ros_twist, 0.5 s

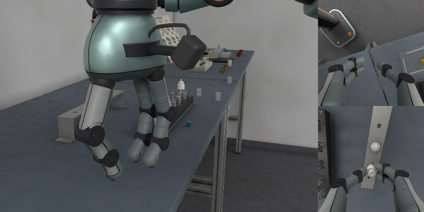R 581 -299 959, 1 -1 -100, 100 -5 1, 13, tips 0 -16 145, 12 14 146, -12 14 146. L 421 333 1013, 0 0 -100, 60 80 0, 26, tips 0 22 146, 12 -21 146, -12 -21 147. Base. Camera 374 656 1164, 5 -96 -28, -100 -5 0

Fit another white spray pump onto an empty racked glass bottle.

right_twist: {linear: {x: -0.101, y: -0.028, z: 0.077}, angular: {x: -0.01, y: 0.02, z: 1.46}}
right_gripper: {position: 0.000}
right_thumb: {thumb_x: 0.000, thumb_y: 0.000, thumb_z: 0.000}
right_index: {index_x: 0.000, index_y: 0.000, index_z: 0.000}
right_middle: {middle_x: 0.000, middle_y: 0.000, middle_z: 0.000}
left_twist: {linear: {x: 0.000, y: 0.000, z: 0.000}, angular: {x: 0.00, y: 0.00, z: 0.00}}
left_gripper: {position: 0.026}
left_thumb: {thumb_x: 0.000, thumb_y: 0.000, thumb_z: 0.000}
left_index: {index_x: 0.000, index_y: 0.000, index_z: 0.000}
left_middle: {middle_x: 0.000, middle_y: 0.000, middle_z: 0.000}
cmd_vel: {linear: {x: 0.000, y: 0.000}, angular: {z: 0.000}}
